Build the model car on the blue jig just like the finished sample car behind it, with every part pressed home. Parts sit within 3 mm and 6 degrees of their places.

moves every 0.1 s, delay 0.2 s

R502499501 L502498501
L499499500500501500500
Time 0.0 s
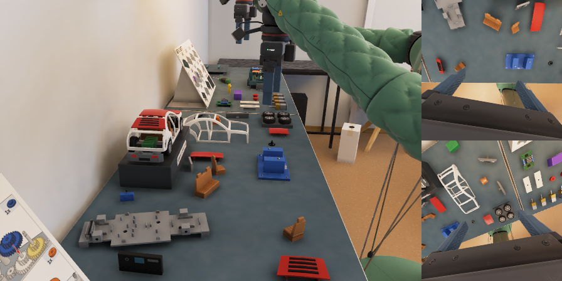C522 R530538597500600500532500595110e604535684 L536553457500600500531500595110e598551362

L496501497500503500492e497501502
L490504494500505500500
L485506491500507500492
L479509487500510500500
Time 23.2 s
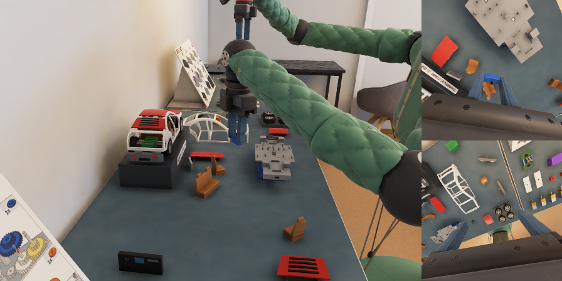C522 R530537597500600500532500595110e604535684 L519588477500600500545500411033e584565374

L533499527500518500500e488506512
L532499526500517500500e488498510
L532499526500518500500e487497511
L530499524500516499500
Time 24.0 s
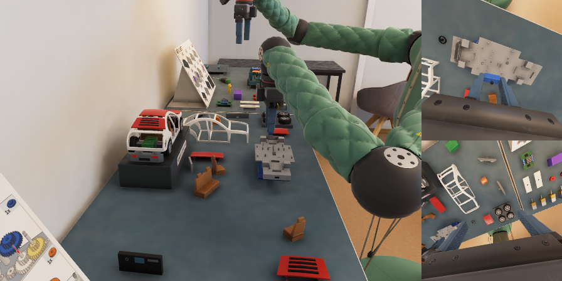C522 R530538597500600500532500595110e604535684 L545588498500600500497500400033e575567381

L507513505500503500500
L504516503
L502517501
L501514500
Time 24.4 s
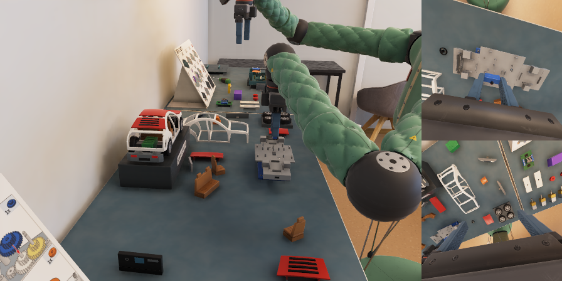C522 R530537597500600500532500595110e604535684 L548594501500600500490500400033e574569383

L501510500
L501505500
hold
hold
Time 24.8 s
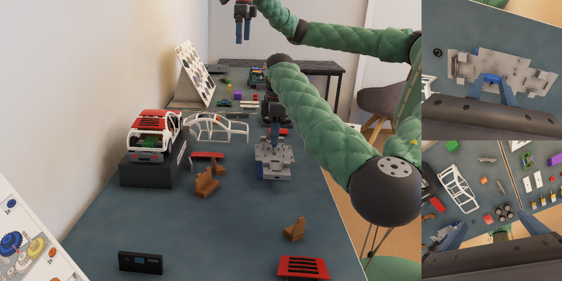C522 R530537597500600500532500595110e604535684 L548600501501600500490500400033e576571382

L501500501
L501501501
L501502501
L501503501
L501503501
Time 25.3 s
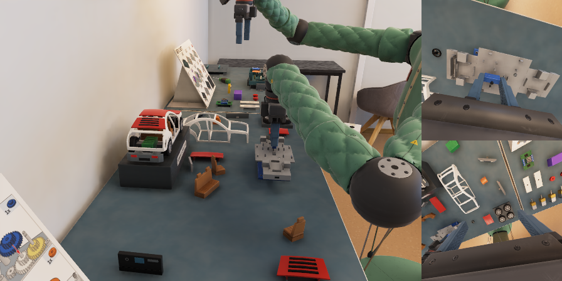C522 R530537597500600500532500595110e604535684 L548601501500600500490500400033e576572382

L501502501
L501502501
L502503501
L502503501
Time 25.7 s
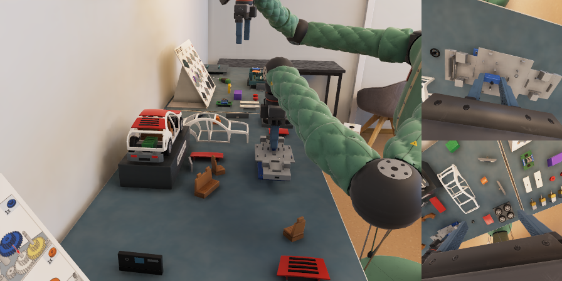C522 R530537597500600500532500595110e604535684 L548602501500600500490500400033e576572382

L502503500
hold
hold
L501501501
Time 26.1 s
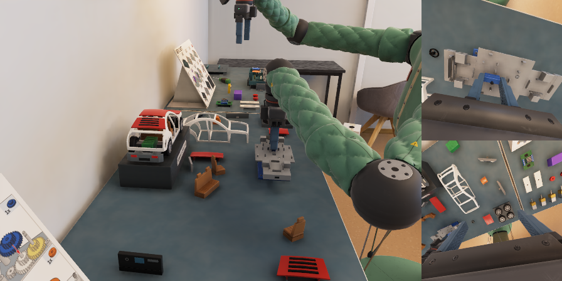C522 R530537597500600500532500595110e604535684 L548603501500600500490500400033e577573382

L501500501
L502498501
L502497501
hold
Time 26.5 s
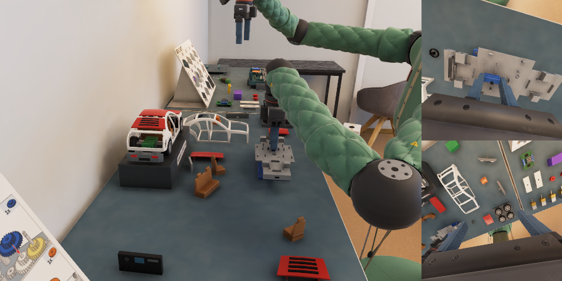C522 R530538597500600500532500595110e604535684 L548603501501600500490500400033e576573382

L501497500
hold
hold
L502500501
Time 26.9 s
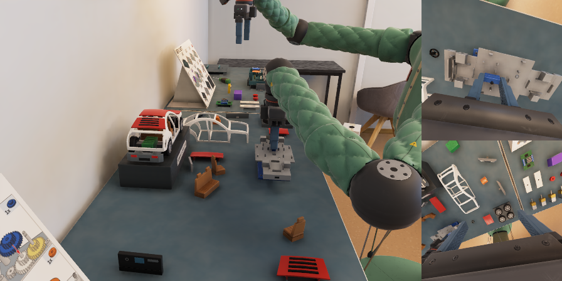C522 R530537597500600500532500595110e604535684 L548603501500600500490500400033e576573382

L502502501
L501503501
L501503501
L501505500
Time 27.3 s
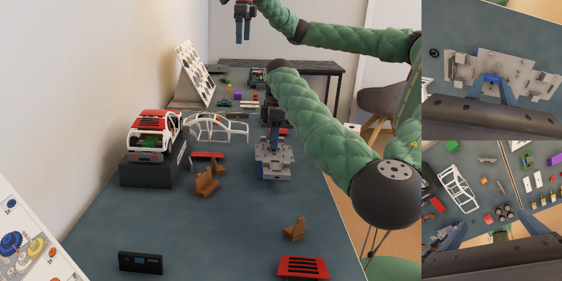C522 R530537597500600500532500595110e604535684 L548603501500600500490500400033e576573382

L501507500
hold
hold
L501505500
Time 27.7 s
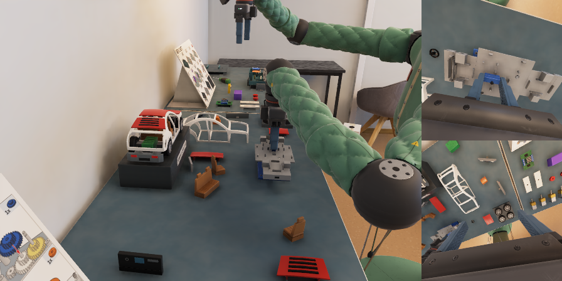C522 R530537597500600500532500595110e604535684 L548603501500600500490500400033e577573382

L501503500
L501501500
L501500500
L501498500
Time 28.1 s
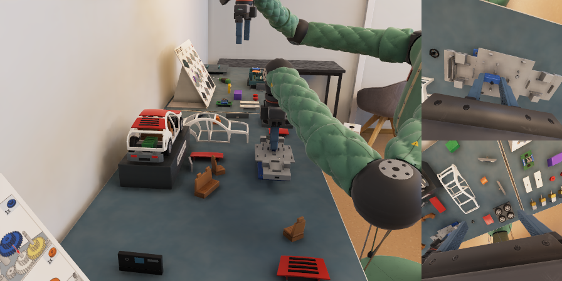C522 R530538597500600500532500595110e604535684 L548603501501600500490500400033e577573382

L502496500
hold
hold
hold
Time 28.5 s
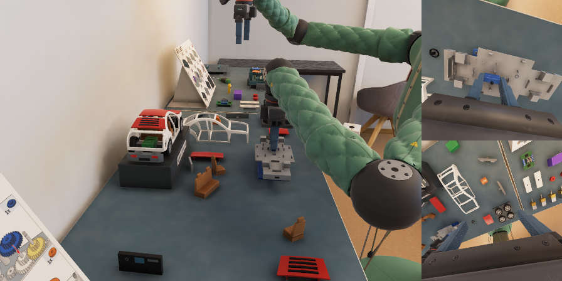C522 R530538597500600500532500595110e604535684 L548603501500600500490500400033e577573382

L501498501
hold
L501500501
L501502501
L501503500
L501504500
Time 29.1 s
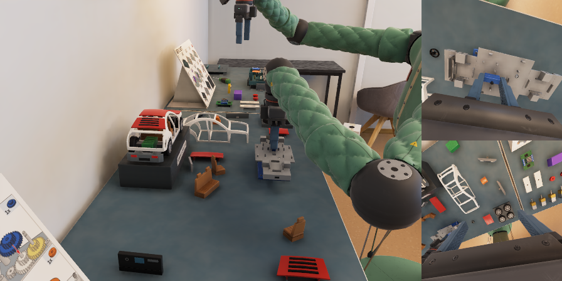C522 R530537597500600500532500595110e604535684 L548603501500600500490500400033e576573382

L501506500
L501507500
L501509500
L501511501
